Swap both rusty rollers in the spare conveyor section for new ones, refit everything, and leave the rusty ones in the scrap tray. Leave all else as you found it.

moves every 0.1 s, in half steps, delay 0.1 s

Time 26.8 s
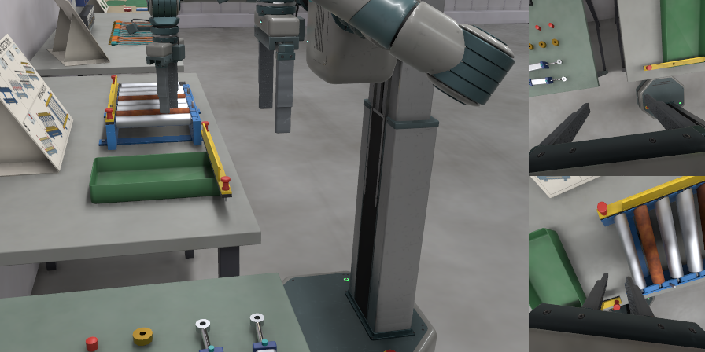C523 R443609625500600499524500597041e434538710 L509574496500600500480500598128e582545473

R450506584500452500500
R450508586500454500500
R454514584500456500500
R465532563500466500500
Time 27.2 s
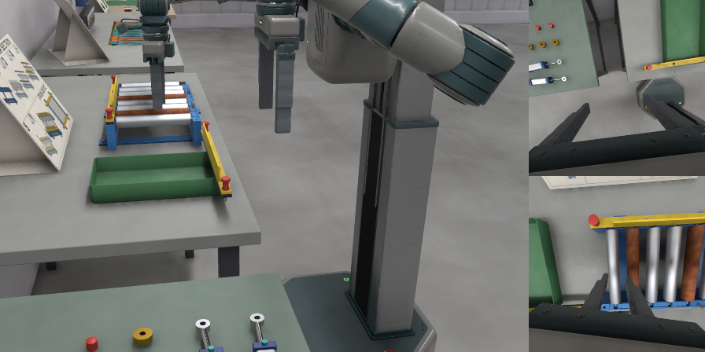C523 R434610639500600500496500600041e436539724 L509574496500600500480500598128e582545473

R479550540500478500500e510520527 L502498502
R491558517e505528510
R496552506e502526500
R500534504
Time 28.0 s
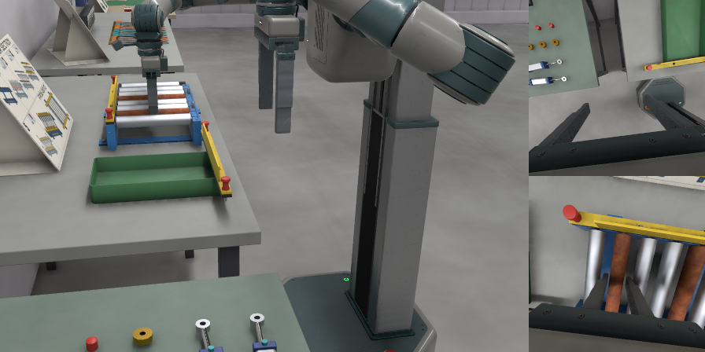C523 R429621647500600500480500598041e439544731 L509574496500600500480500598128e582544473

hold
R500498502500500500500
hold
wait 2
R502490502501500492500
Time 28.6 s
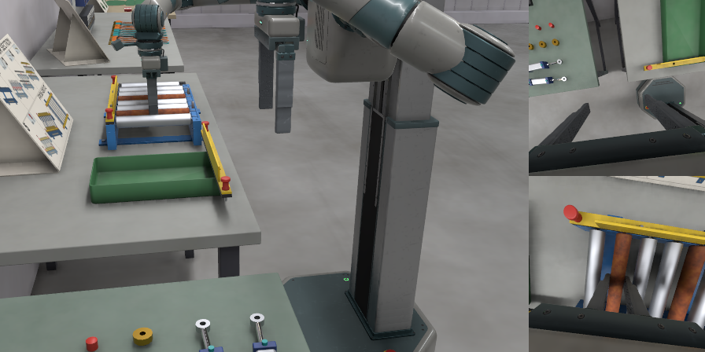C523 R429621647500600500480500598031e439544731 L509574496500600500480500598128e582544473

R504480502503500486500
R510472503504500478500
R516472505504500478500
R527476508
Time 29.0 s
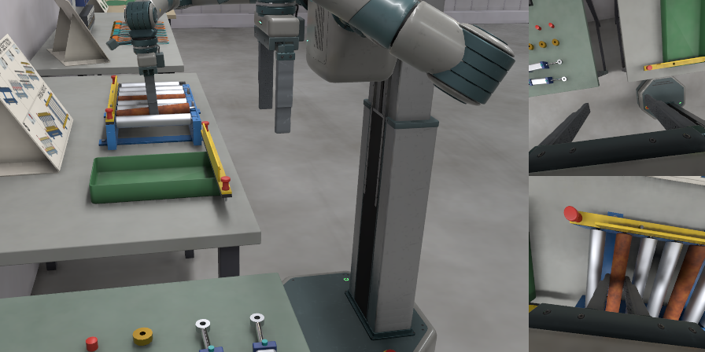C523 R429619647508600502480500598031e438544730 L509575496500600500480500598128e582544473

R537478509501500492500
R535462507
R526444500
R521442464498500504500
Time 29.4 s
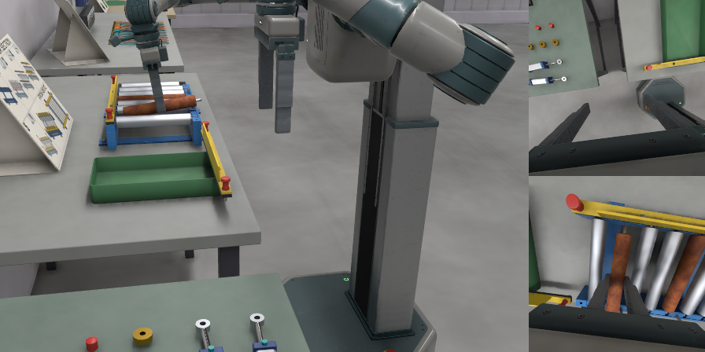C523 R435613648513599503480500598031e438541730 L509574496500600500480500598128e582544473

R522456424499500508500
R526474388497500514500e472480396
R528488370497500516500e471482378
R528496364495500516500
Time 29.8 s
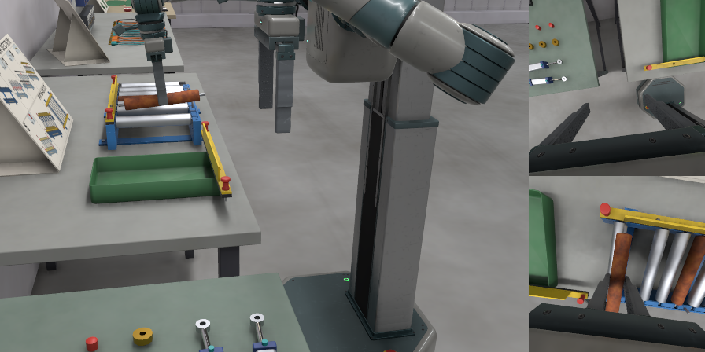C523 R438608635508600502480500598031e436538721 L509575496500600500480500598128e582544473

R526498362495500514500
R520498362
R514498363
R510498361498500502500
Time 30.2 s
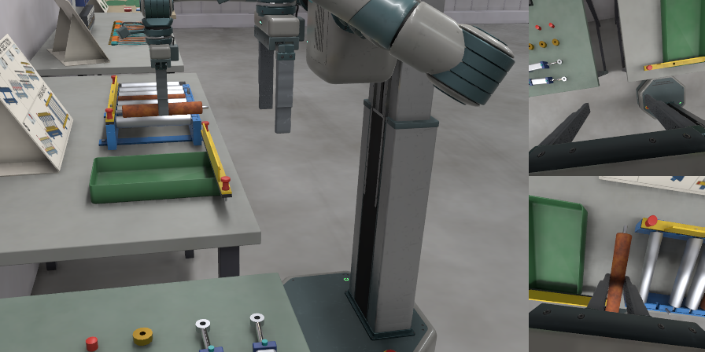C523 R442608611501600501480500598031e433536699 L509574496500600500480500598128e582545473

R508500361
R507498359
R508498361
R506498361
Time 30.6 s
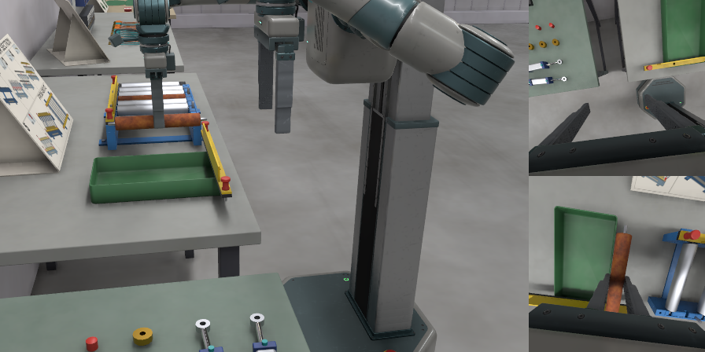C523 R443608587501600501480499598031e435537675 L509575496500600500480500598128e582544473

R506502363
R504520371
R505540385
R502556424
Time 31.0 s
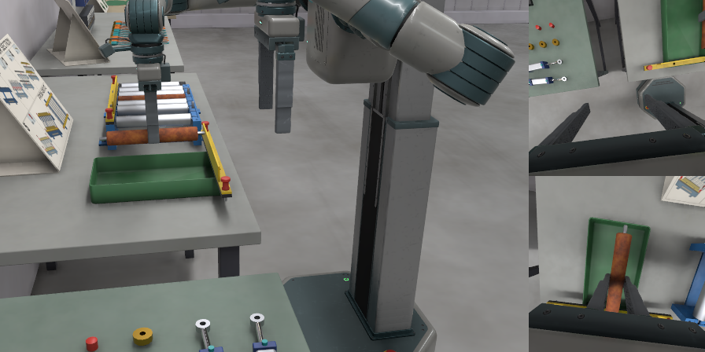C523 R444610564501600501480499598031e442538652 L509575496500600500480500598128e582544473

R501560462
R499542490
hold
hold
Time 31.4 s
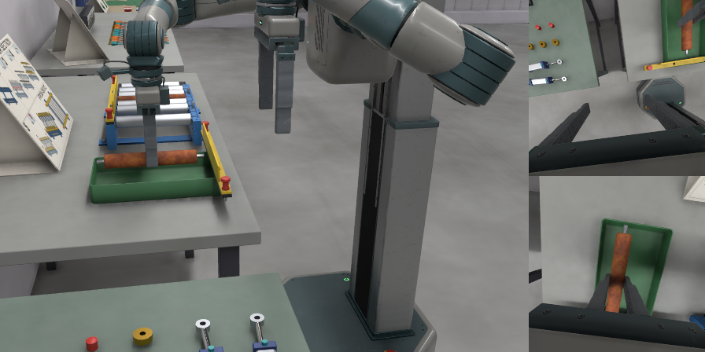C523 R444619556500600500480500598031e448544642 L509575496500600500480500598128e582544473

hold
hold
R500520502
R500542504
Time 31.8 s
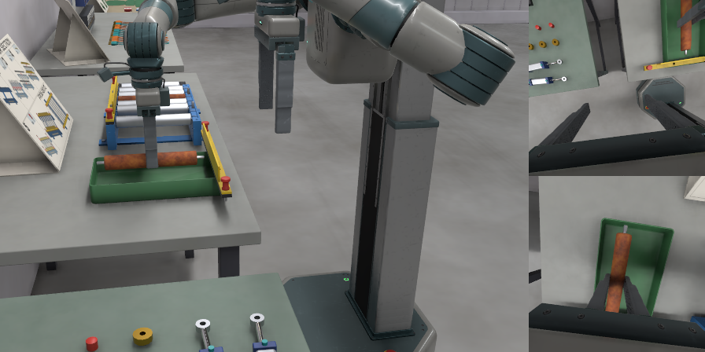C523 R444620556500600500480500598031e448544642 L509575496500600500480500598128e582544473

R500560504
R502558504
R502546502
R502534502
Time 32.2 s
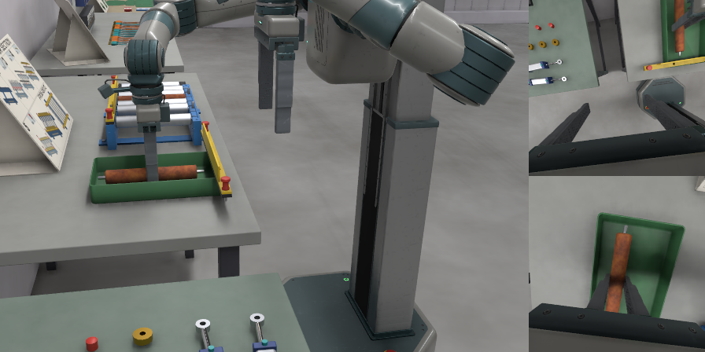C523 R444630556500600500480500598031e449549641 L509575496500600500480500598128e582544473

hold
R502506504
hold
hold
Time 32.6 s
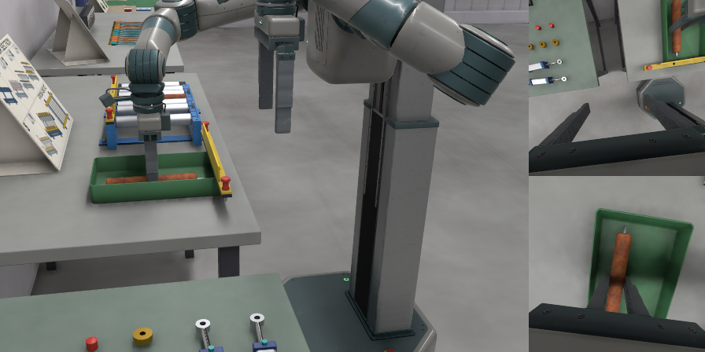C523 R444633556500600500480500598031e449552641 L509575496500600500480500598128e582544473

hold
R500500502500500500510
hold
hold
R502498504
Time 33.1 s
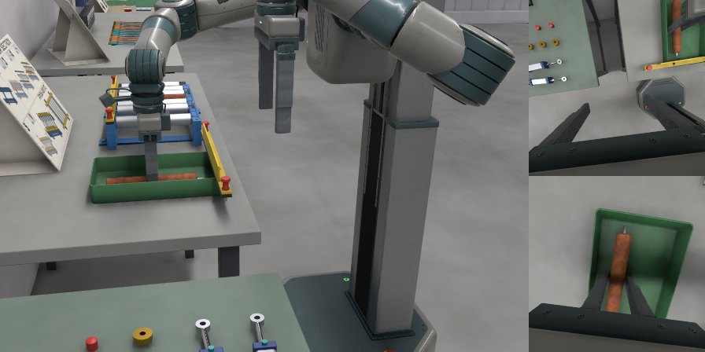C523 R444633556500600500480500598041e449552641 L509574496500600500480500598128e582544473

hold
hold
hold
hold
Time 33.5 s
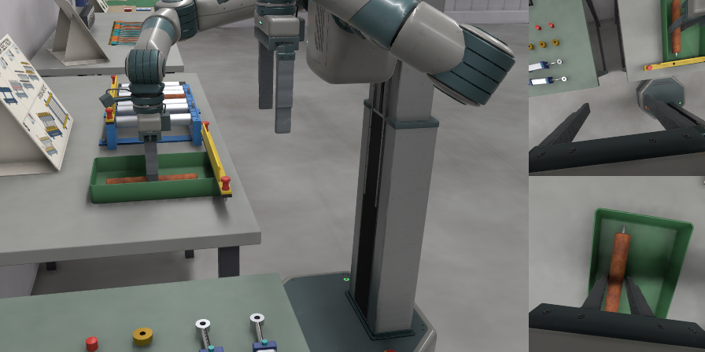C523 R444633557500600500480500598041e449552641 L509575496500600500480500598128e582544473

R502470502
R502440502
R500402506
R499384518
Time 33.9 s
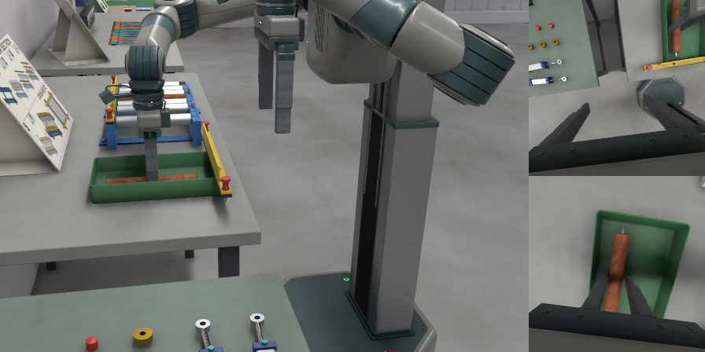C523 R444630556500600500480500598041e449550641 L509575496500600500480500598128e582544473

R494396551
R486422587
R481458618
R476480634
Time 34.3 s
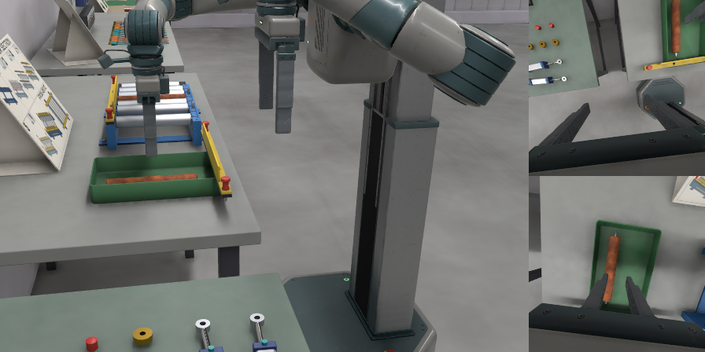C523 R442612565499600500480500598041e441539654 L509575496500600500480500598128e582544473

R476494640
R476498640
R478498640
R478500640
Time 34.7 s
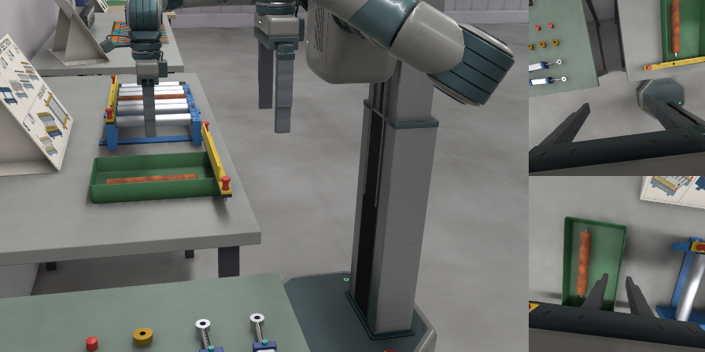C523 R438610588499600499480501598041e434538676 L509574496500600500480500598128e582544473

R476500640
R477500642
R477500642
R478500640
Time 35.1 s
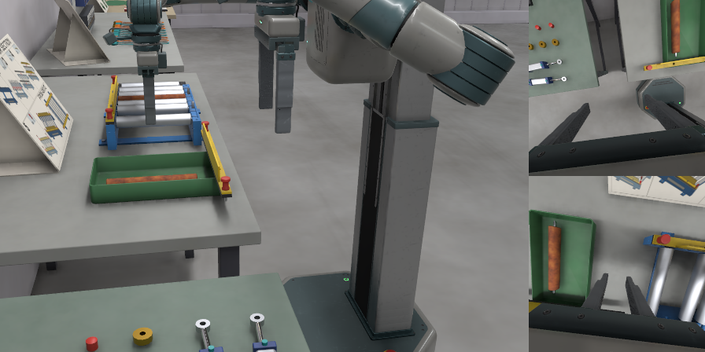C523 R434610608499600499480501598041e433538694 L509574496500600500480500598128e582545473

R478500640
R478498638
R476498640
R476498638e533492624
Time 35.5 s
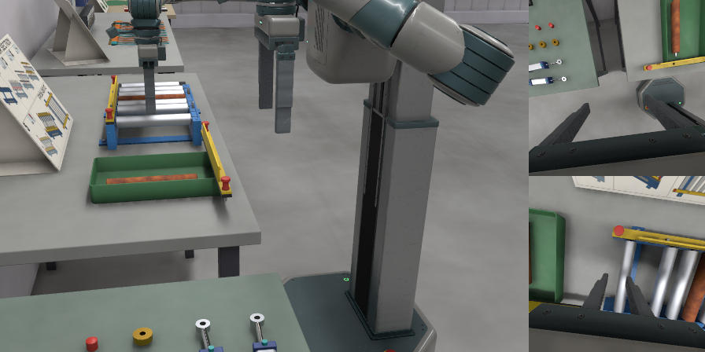C523 R430611631500600499480501598041e435538717 L509574496500600500480500598128e582545473

R476498640
R478498638
R478498640
R478500638
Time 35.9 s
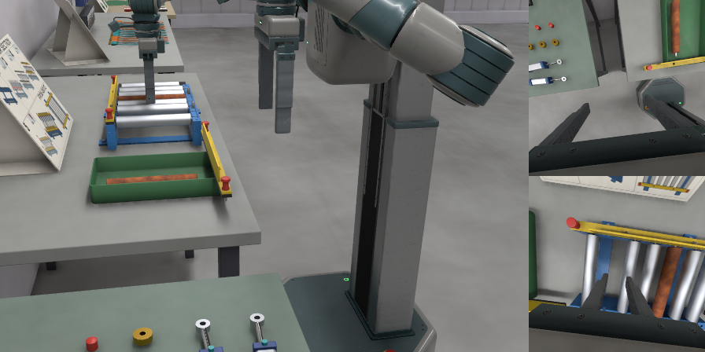C523 R426610655500600499480501598041e442537739 L509575496500600500480500598128e582545473

R478502638
R480508630e561502594
R483528598e545506565
R491548561
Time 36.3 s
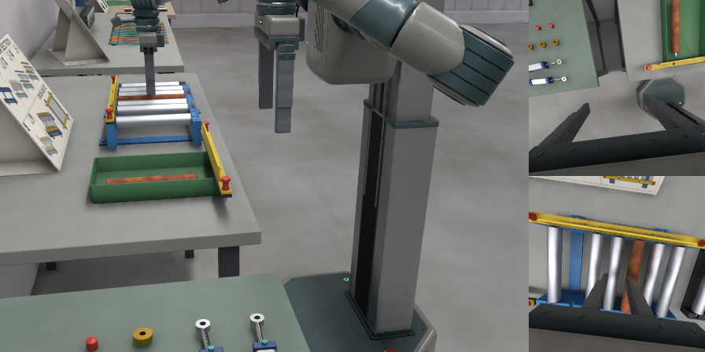C523 R422611680500600499480501598041e454538760 L509574496500600500480500598128e582545473

R496558526
R499552510
R502534502
hold
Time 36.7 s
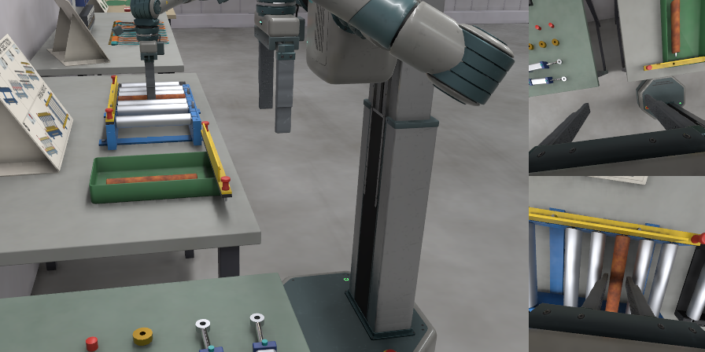C523 R421619685500600500480500598041e456541762 L509574496500600500480500598128e582545473

hold
R502500502500500502460
hold
hold
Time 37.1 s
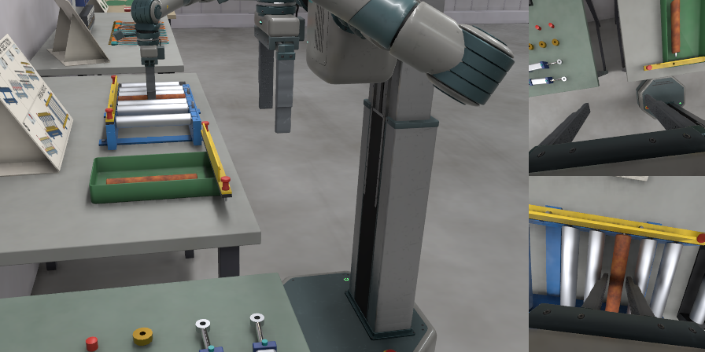C523 R421622685500600500480500598031e456542762 L509574496500600500480500598128e582545473

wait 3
R500490502502500494500
R502482502503500486500
R506472502504500478500
R514470503504500478500
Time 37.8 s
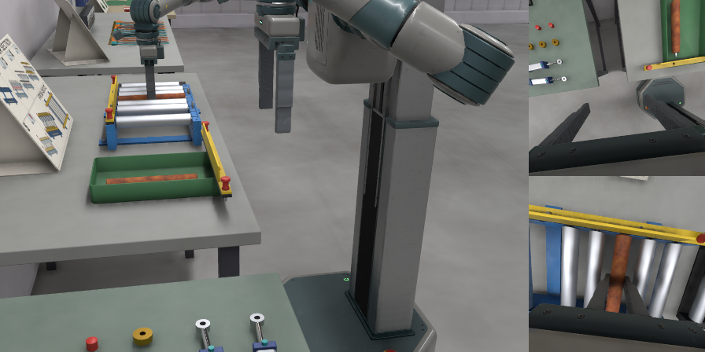C523 R421620685504600501480500598031e454541760 L509574496500600500480500598128e582545473

R527476506503500484500
R535478509
R535462507
R528444500
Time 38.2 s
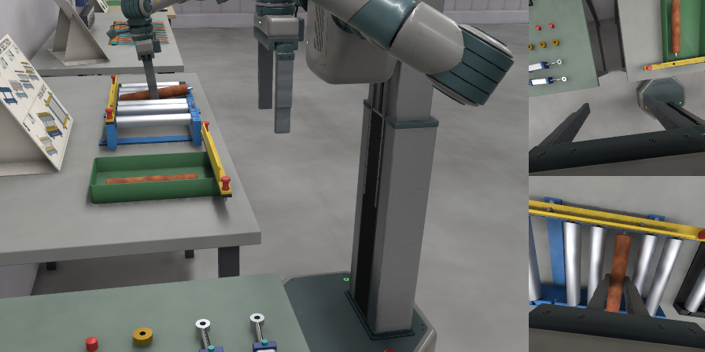C523 R425617686513599503480500598031e454539760 L509574496500600500480500598128e582545473

R523440464500500502500
R522454424498500504500e466476452
R526474386498498506500e446484418
R528488368498500506500e441490402
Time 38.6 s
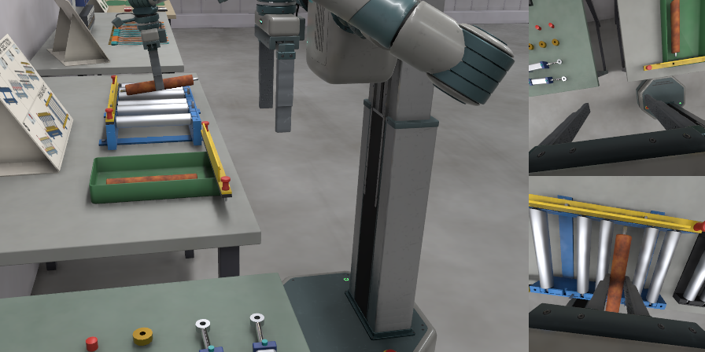C523 R428609681512599502480500598031e452536758 L509574496500600500480500598128e582545473

R530496361499500508500e440498392
R530498361497500508500e443502384
R530496361497500508500e449500377
R532498361497500508500e453502375
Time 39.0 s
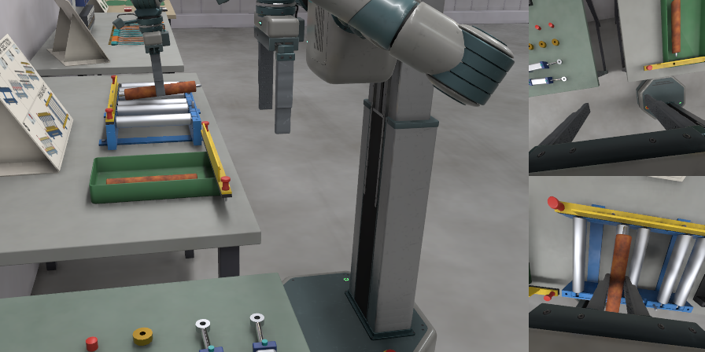C523 R432608658508600502480499598031e442535740 L509575496500600500480500598128e582545473

R532498363497500508500e460502371
R532498361497500508500e468502364
R530498361496500506500e474500364
R526498362496500506500e482502363
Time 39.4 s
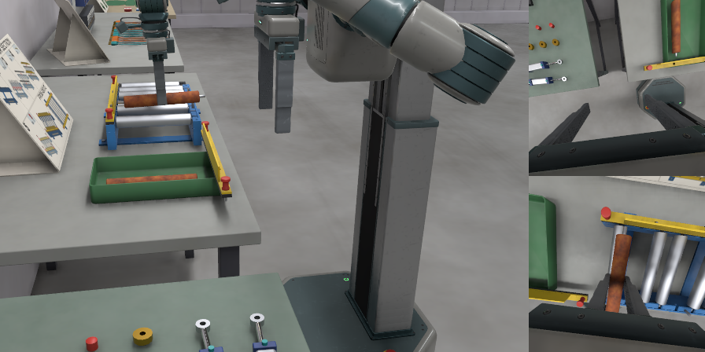C523 R438608632503600501480499598031e434535713 L509575496500600500480500598128e582545473

R520494360496498506500e490498360
R514498361e497500358
R508498359
R502498359
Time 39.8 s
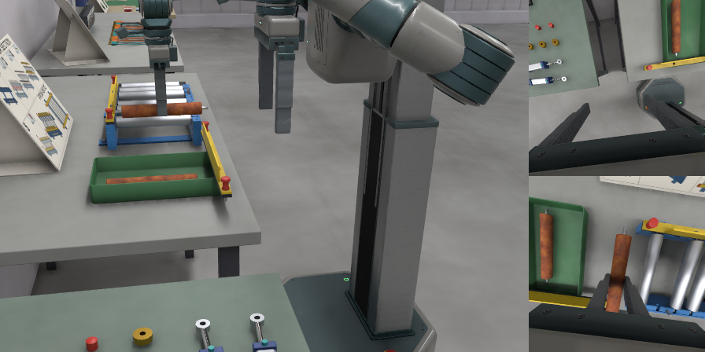C523 R441608611500600500480500598031e433535695 L509575496500600500480500598128e582545473

R500498360
R498502362
R498520370
R499540386
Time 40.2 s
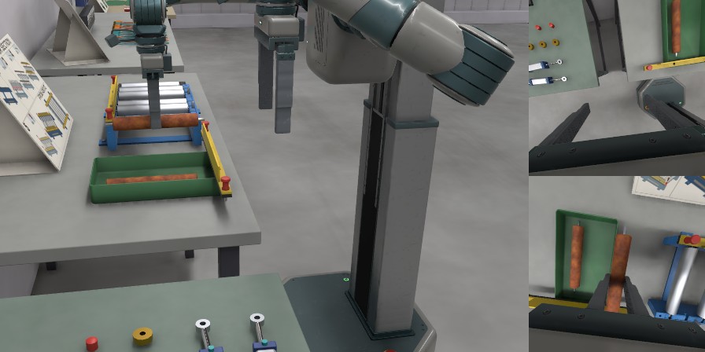C523 R441608586500600501480499598031e436536671 L509575496500600500480500598128e582544473

R500558424
R499560462
R499544492
hold
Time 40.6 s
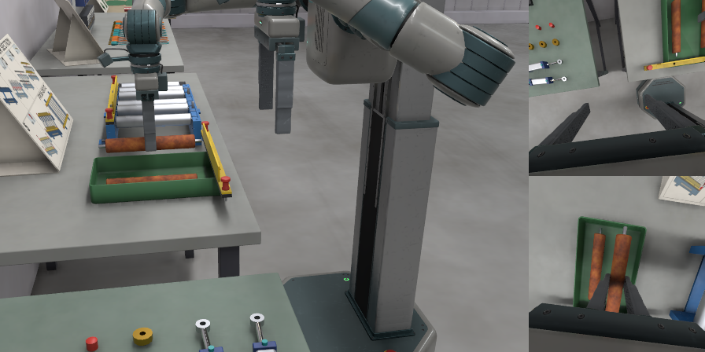C523 R441617570500600500479500598031e441541656 L509575496500600500480500598128e582544473

hold
hold
hold
R500496502
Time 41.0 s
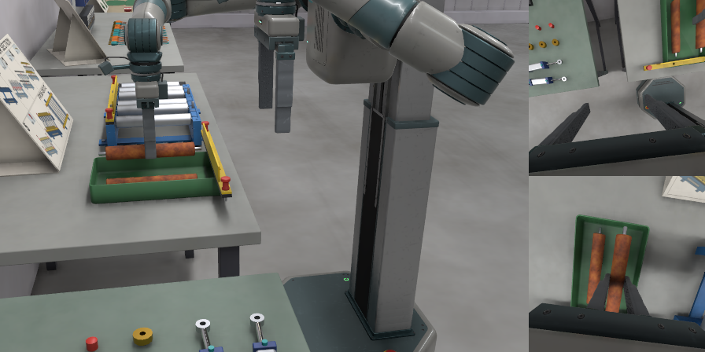C523 R441620570500600500479500598031e441543656 L509574496500600500480500598128e582544473

R500508500
R502532498500502500500
R502552498
R502558498
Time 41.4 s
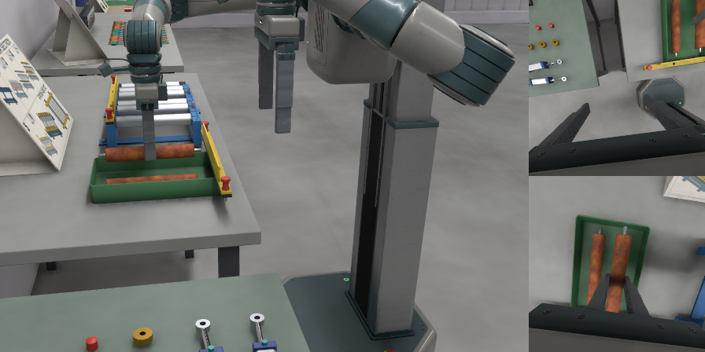C523 R440622570500600500480500598031e441544655 L509574496500600500480500598128e582544473

R502550500
R502540502
R502526504
R502512502
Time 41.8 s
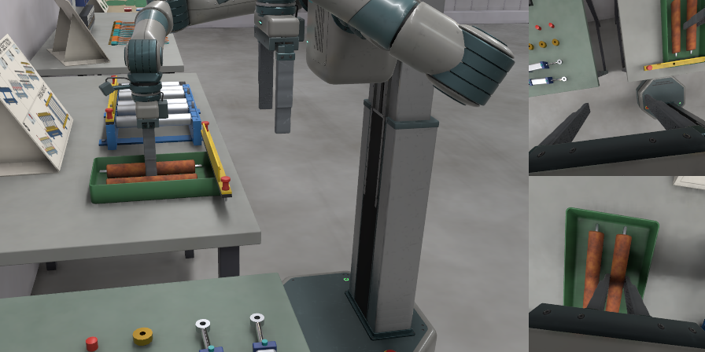C523 R441631570500600500480500598031e442550654 L509575496500600500480500598128e582544473

hold
hold
R502498502500500500510
hold
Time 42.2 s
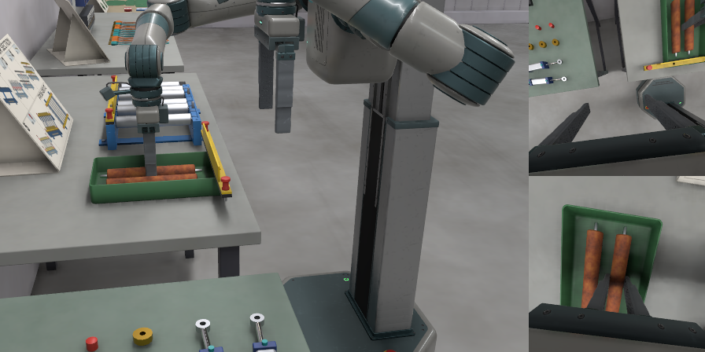C523 R441633570500600500480500598031e442551654 L509574496500600500480500598128e582544473

hold
hold
hold
hold
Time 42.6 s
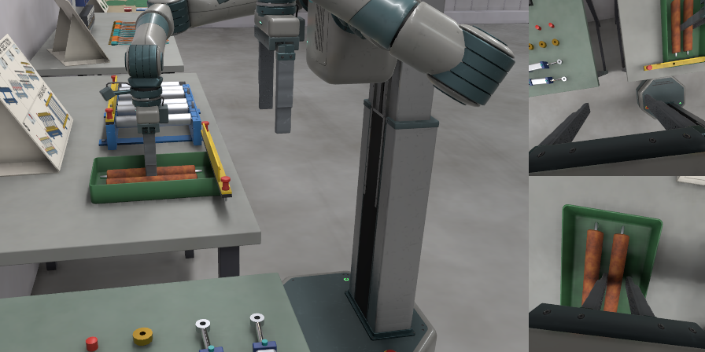C523 R441633569500600500480500598041e442551654 L509575496500600500480500598128e582544473

R502472504
R500440504
R499398510
R498376524
